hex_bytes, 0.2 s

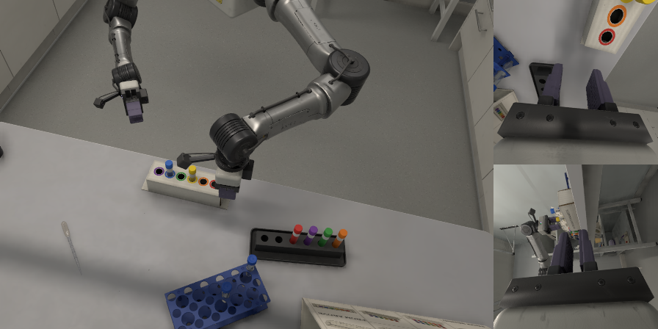R -252 939 825, 30 1 -95, 0 100 1, 13. L 25 805 513, 0 100 0, 14 0 99, 38. Base. Camera 937, 7 81 58, 100 -8 0

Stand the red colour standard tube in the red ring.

800800800800800800DCE5606FA8077F68027BB999800800800
